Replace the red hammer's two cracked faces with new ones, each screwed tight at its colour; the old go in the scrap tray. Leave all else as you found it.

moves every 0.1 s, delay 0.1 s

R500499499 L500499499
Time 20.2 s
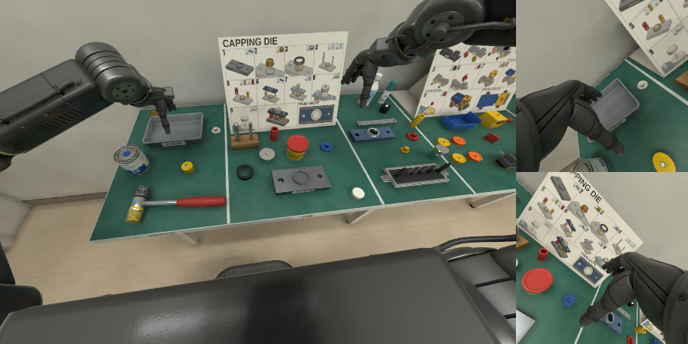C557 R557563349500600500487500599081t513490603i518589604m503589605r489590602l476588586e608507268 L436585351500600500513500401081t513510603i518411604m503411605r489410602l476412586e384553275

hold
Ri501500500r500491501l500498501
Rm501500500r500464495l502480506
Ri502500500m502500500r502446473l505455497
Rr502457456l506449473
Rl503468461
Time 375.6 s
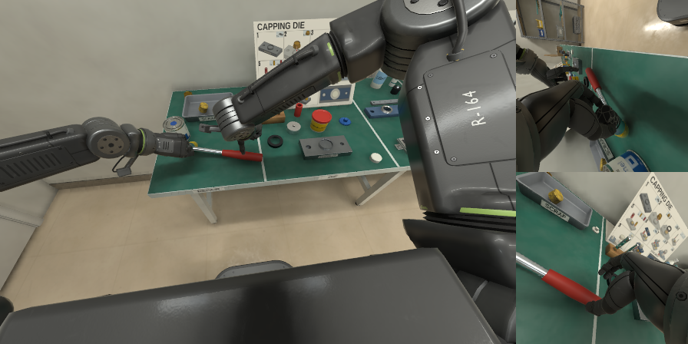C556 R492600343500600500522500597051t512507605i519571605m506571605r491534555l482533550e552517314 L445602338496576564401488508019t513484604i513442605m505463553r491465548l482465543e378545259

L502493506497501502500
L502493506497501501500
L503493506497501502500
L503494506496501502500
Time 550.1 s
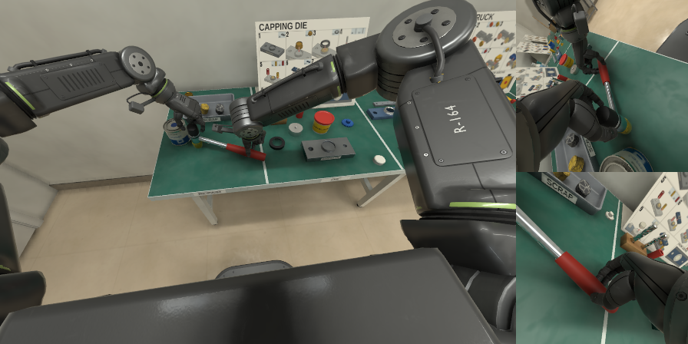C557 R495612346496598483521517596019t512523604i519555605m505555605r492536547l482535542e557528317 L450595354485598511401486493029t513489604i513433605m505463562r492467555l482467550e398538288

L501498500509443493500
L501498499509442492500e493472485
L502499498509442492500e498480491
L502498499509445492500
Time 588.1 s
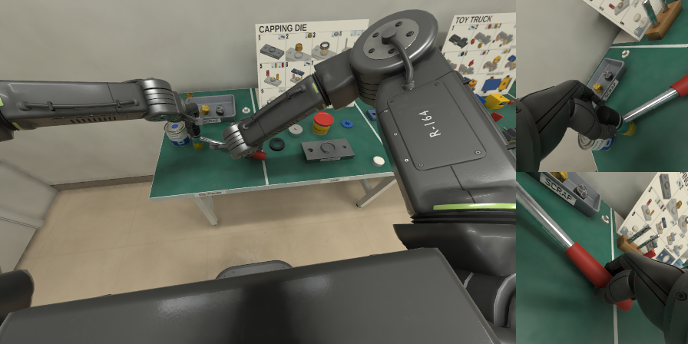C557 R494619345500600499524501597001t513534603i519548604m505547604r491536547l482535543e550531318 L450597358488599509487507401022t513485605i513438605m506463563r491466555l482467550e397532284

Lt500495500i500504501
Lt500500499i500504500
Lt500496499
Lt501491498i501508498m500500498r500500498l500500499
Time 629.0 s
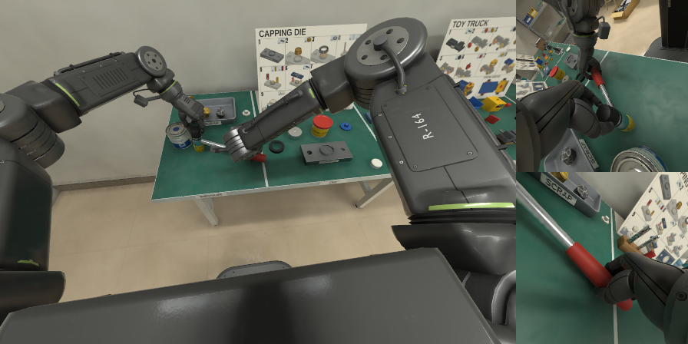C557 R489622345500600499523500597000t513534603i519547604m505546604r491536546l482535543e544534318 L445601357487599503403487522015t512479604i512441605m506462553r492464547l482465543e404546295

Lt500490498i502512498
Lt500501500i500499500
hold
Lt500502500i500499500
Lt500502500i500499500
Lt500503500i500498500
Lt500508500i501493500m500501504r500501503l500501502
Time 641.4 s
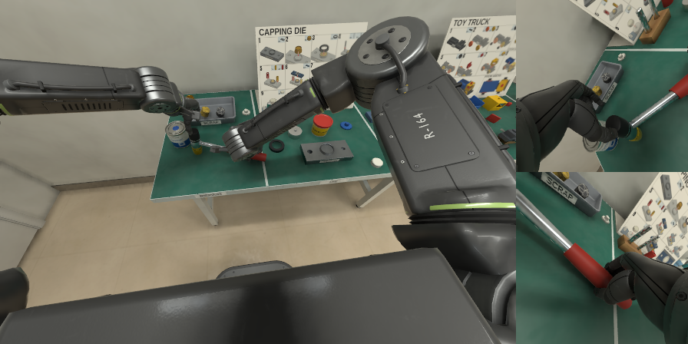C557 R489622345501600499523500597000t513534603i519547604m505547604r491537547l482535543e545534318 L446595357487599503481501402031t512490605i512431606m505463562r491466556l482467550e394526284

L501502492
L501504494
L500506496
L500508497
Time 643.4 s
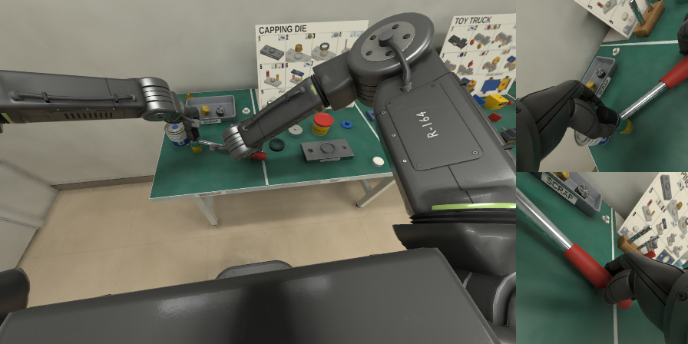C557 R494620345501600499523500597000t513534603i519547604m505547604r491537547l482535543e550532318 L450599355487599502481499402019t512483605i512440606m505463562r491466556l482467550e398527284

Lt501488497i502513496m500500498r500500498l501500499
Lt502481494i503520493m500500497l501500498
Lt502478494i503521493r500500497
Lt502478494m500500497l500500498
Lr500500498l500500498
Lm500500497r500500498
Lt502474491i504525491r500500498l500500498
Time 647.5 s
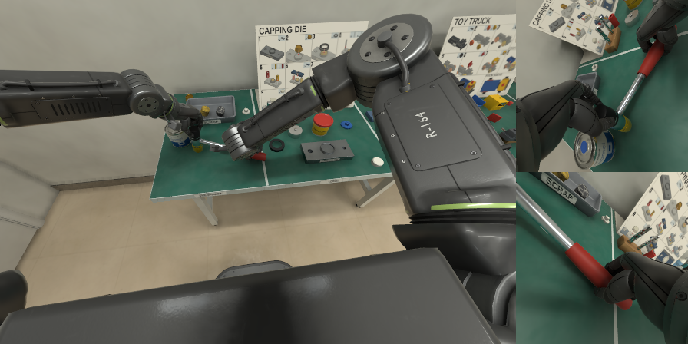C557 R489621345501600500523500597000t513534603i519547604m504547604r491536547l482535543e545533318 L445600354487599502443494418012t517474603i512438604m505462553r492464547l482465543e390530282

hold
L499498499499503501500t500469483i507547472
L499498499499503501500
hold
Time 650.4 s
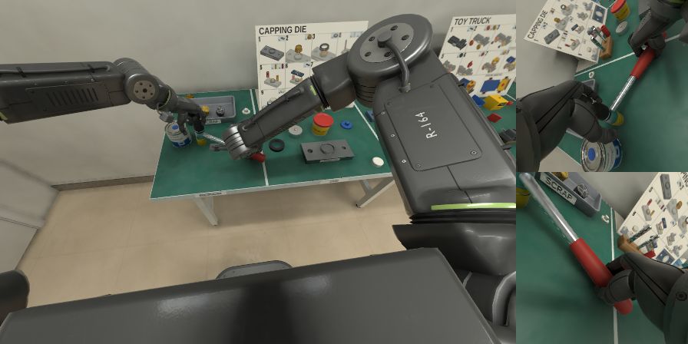C557 R489621345501600499523501597000t513535603i519548604m506545603r491536546l482535543e545533318 L446595356486599501431491429036t513492604i512424605m505464563r492466555l482468550e390531282

L502495499494542500500i501504500
L502497499493550500500i501503500e517522521
L502498499493551499500i501502500
L502498499495538499500
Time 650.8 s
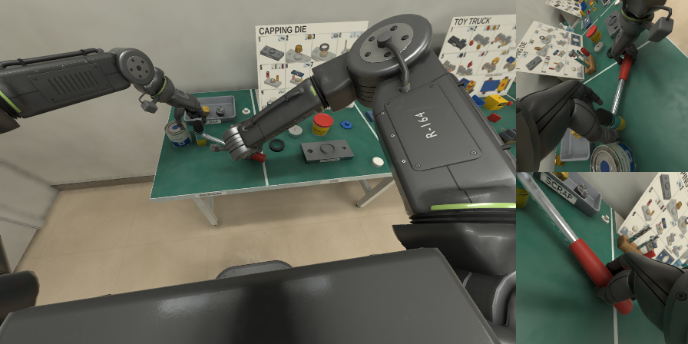C557 R489621345501600500523500597000t513535603i519548604m506545603r491536546l482535543e545533318 L446593356485599500409487462033t513492604i512429605m505464563r492466555l482468550e392537286

L502499498498523499500
L501499498
hold
hold
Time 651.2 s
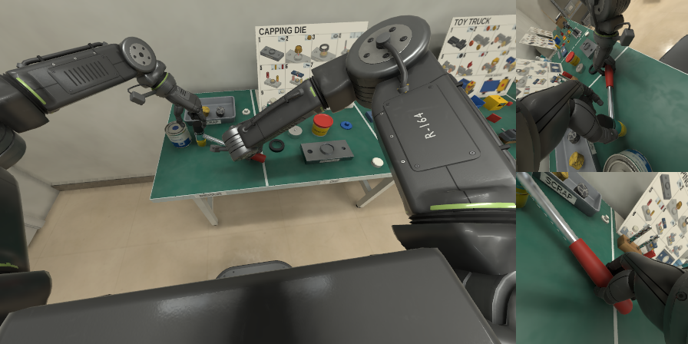C557 R489621345501600500523500597000t513535603i519548604m506545603r491536546l482535543e545533318 L446594355487599501401487495033t513492604i512430605m505464563r492466555l482468550e397541290

hold
hold
Lt500502500i501497500m500500503
Lt500508501i503491501m499496519
Lt500514500i505485500m499477536
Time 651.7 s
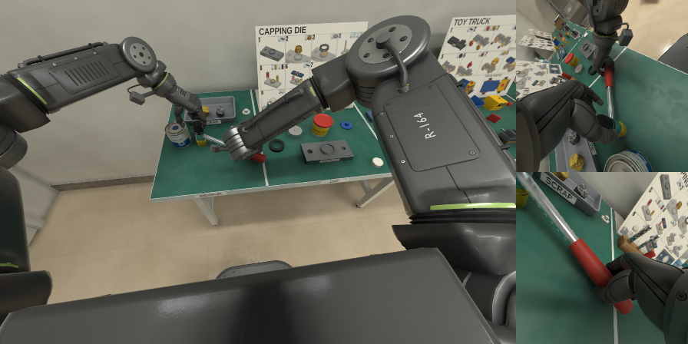C557 R489621345501600500523500597000t513535603i519548604m506545603r491536546l482535543e545533318 L446594355487599501401487495034t513493604i513428605m505464565r492466555l482468550e397541290

Lt500515499i505485499m501456537
Lt500511498m502453523
Li503496499m500470506
Lm500485500
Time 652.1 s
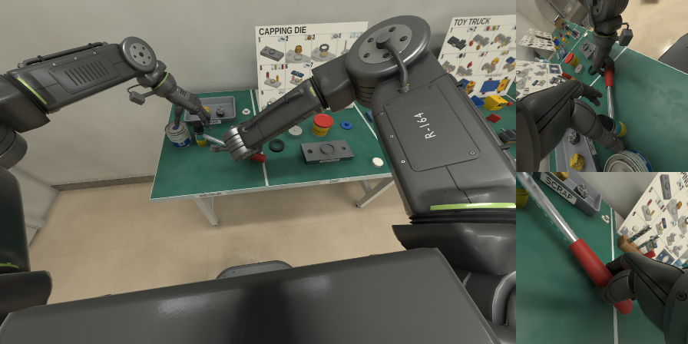C557 R489621345501600500523500597000t513535603i519548604m506545603r491536546l482535543e545533318 L446594355487599501401487495081t512509604i518412605m505420606r492466555l482468550e397541290

hold
hold
hold
L502499501500499500500t500494501i500504501m500504500e503506502
L502499504501497500500t500491501i500507501m500507500
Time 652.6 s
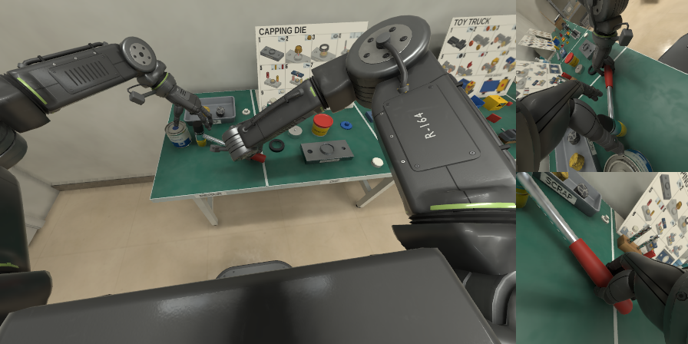C557 R489621345501600500523500597000t513535603i519548604m506545603r491536546l482535543e545533318 L446594355487599501401487495081t512510603i520411604m505411605r492466555l482468550e397541290

L503500506501496500500t500492501m500511500
L503499507502496499500t500492500i500507500m500506500
L503500508502495499500i500510500m500508500
L503500508503495499500t500495500i500511500m500505500
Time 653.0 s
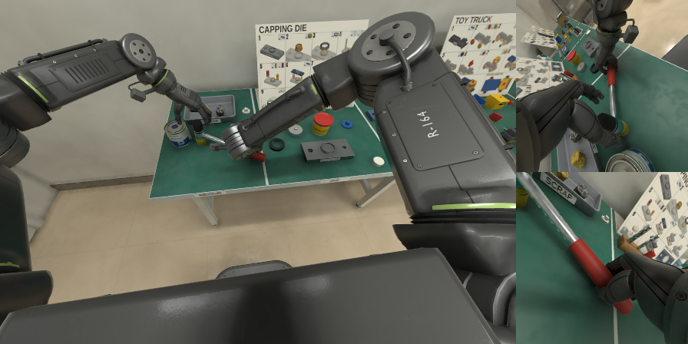C557 R494619345501600500523500597000t513535603i519548604m506545603r491536546l482535543e550532318 L451592357487599502401487492068t513501604i520419605m505421605r492466555l482468550e402540291

L503501508503494499500t500493500i500504500m500505500
L503501506503494499500i500504500m500505500
L503503505503494499500t500499500i500499500m500502500
L501505503t500495500i500504500m500503500
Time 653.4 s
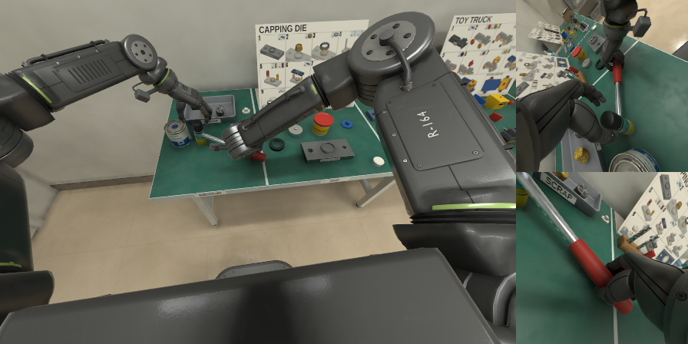C557 R494619345501600500523500597000t513535603i519548604m506545603r491536546l482535543e550532318 L452592360488599503402489486053t513493604i520428606m505427605r492466555l482468550e403541291

L500508502502497499500t500498500i500502500m500502500
L499511501t500495500m500503500
L499513500t501487499i499506500m500507499r500500498l501499498
L499513499t500501500i500501500m500501500r500500501l501500500
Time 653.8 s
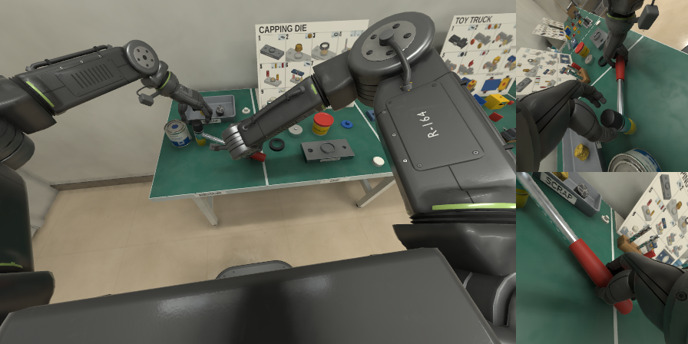C557 R494619345501600500523500597000t513535603i519548604m506545603r491536546l482535543e550532318 L452595362489599505402490482047t513490604i520431606m505430605r492466555l482468550e402542291

L500509499t500504500i500499500r500500501
Ll500500501
L501502499
Lt500497500i500503500m500503500
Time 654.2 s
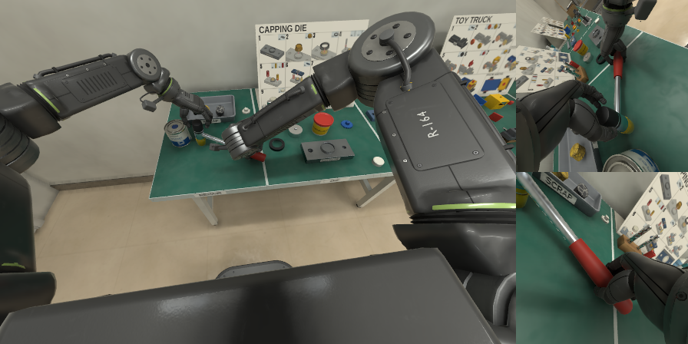C557 R494619345501600500523500597000t513535603i519548604m506545603r491536546l482535543e550532318 L452598362489599505402490481046t513490604i520432606m505431605r492466556l483468550e402544291

Lt500494500i500505500m500505500
Lm500505500
Lt500495500i500505500m500505500
Lt500496500i500506500m500505500
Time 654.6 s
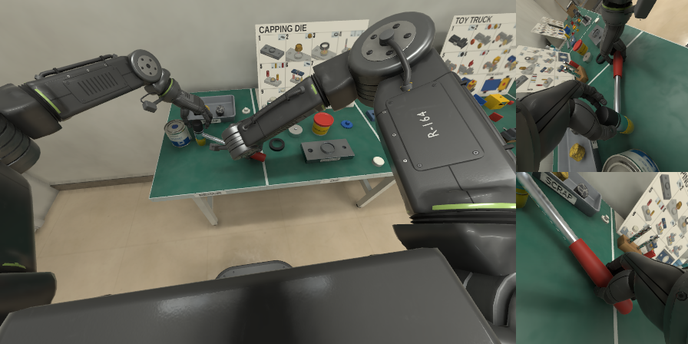C557 R494619345501600500523500597000t513535603i519548604m506545603r491536546l482535543e550532318 L452599362489599505402490481038t513486604i520435606m505435605r492466556l482467550e402544291

Lt500496500i500506500m500505500
Lt500501500i500506500m500505500
Lt500502500i500506500m500505500
Lt500499500i500502500m500501500
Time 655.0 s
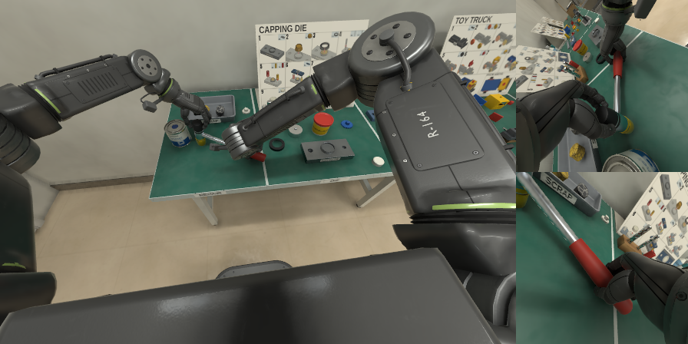C557 R494619345501600499523500597000t513535603i519548604m506545603r491536546l482535543e550532318 L452599362489599505402490481030t513484605i520442606m505441606r492466556l482467550e402544291

Lt500490499i500503499m500502499r500500499l500500499
Lt501482497i499506498m500505498r500500497l500500498
Lt502479495i499509497m500508497
Lm500509496l501500498
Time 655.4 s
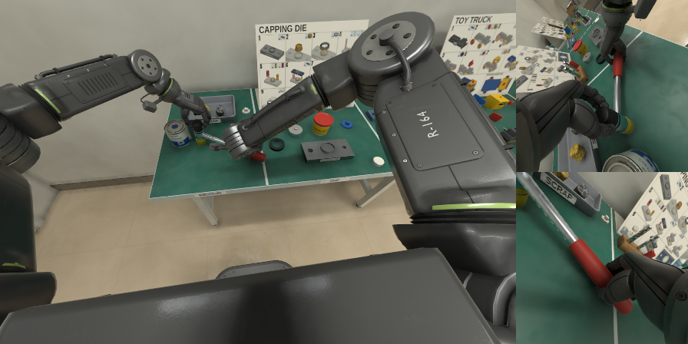C557 R494619345501600499523500597000t513535603i519548604m506545603r491536546l482535543e550532318 L452599362489599505402490481028t513483605i520444606m505442605r492466555l482467549e402544291

Lt502479494i498511497m500511496r500500498l501500498
Lr500500498
Lt502474492i498514496m499513495r500500498l500500498
Lt504462484i497520493m499519492r500500498l500500498
Lt505459480i497522491m499521490r500500498
Lt505458479i497522491m499521490r500500498l500499498
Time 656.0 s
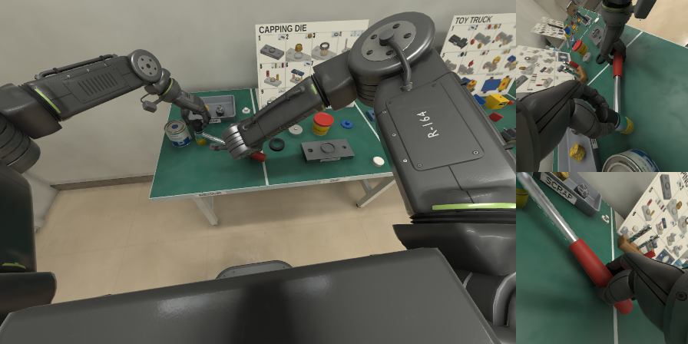C557 R494619345501600499523500597000t513535603i519548604m506545603r491536546l482535543e550532318 L452599362489599505402490482025t512481605i519445605m505443605r492466550l483467545e402544291

L500500499r500499498
Lm501522490
Ri500494498m499500500
hold
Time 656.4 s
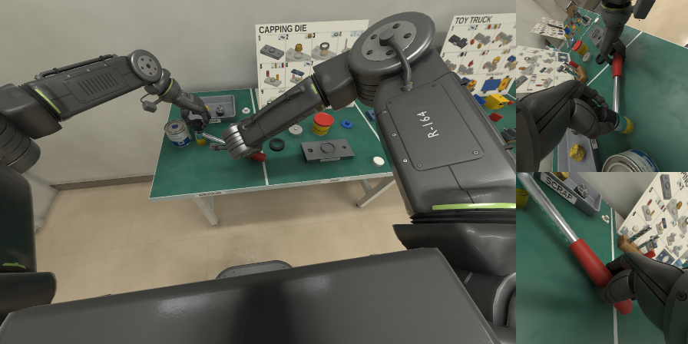C557 R494619345501600499523500597000t513535603i519548604m506545603r491536546l482535543e550532318 L452599362489599505402490482024t512480604i519444605m502443605r492465548l482466544e402544291

Li498523491r499499499l500499499
hold
hold
Li491517493m500523489r500499499
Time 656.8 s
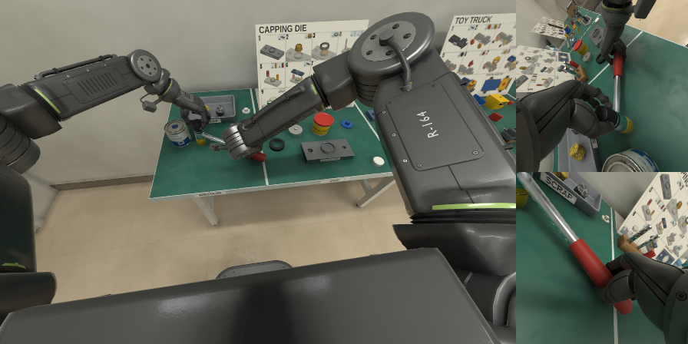C557 R494619345501600499524500597000t513535603i519548604m505545603r491536546l482535543e550532318 L452599362489599505402490481021t513480604i527451604m504442606r491464547l482465543e402544291

hold
Lt506460480i491515493m502524488
L500500500500502501500t509461480m506525487
Rm500497498 L500500500500504501500
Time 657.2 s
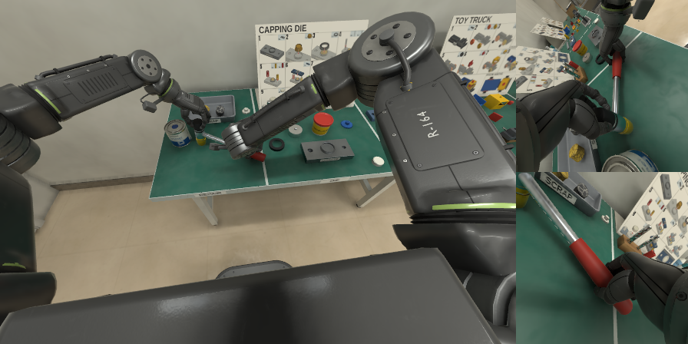C557 R494619345501600499524501597000t513535603i519548604m505545603r491536546l482535543e550532318 L452599362489599505402490482021t509479604i520449605m499442606r492464547l482465543e402544291

L500500500499506501500
L500500500499507500500
L500501499499508500500
L500501499500508501500i497519491e508500506
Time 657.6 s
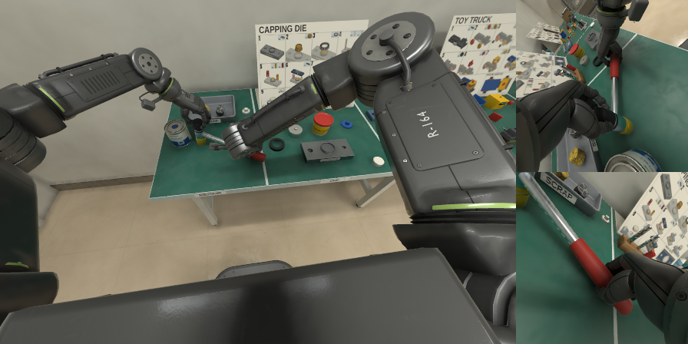C557 R494619345501600499524501597000t513535603i519548604m505544603r491536546l482535543e550532318 L452599362489599505401490488022t511479604i520448605m501442606r492464547l482465543e403545292

L501501499500508501500
L501500499499508501500
L501500499499508501500
L501500499499508501500
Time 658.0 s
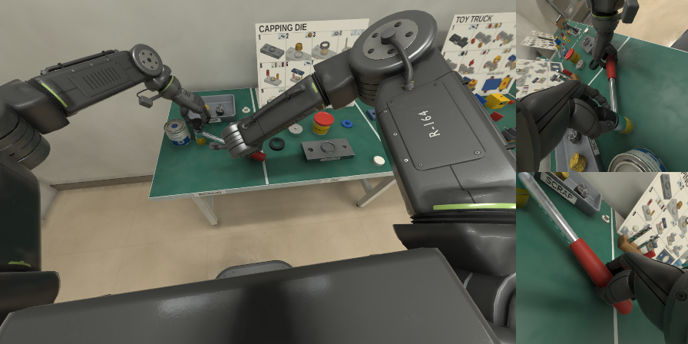C557 R494619345501600499524501597000t513535603i519548604m505544603r491536546l482535543e550531318 L452598362489599505401489497022t514479604i521448605m501443606r492464547l482465543e405544293

L501501499499508501500
L501501499499508501500
Lt502461480i495521491
hold
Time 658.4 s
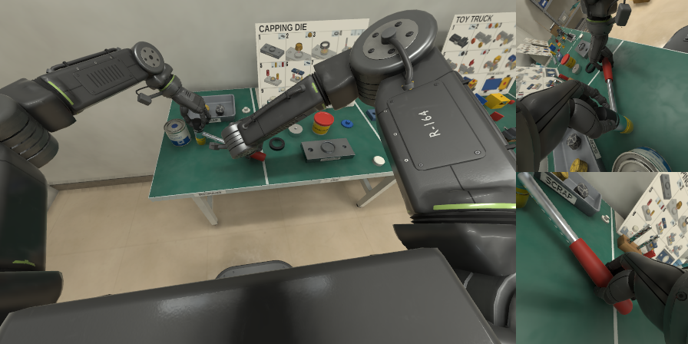C557 R494618345501600499524500597000t513535603i519548604m505544603r491536546l482535543e550531318 L452598362489599505401489505021t516479604i522447605m501444605r492464547l482465543e407544295

hold
L501500498500501500500
Lt499461480i492521490m502523487
hold
L501501498500501500500
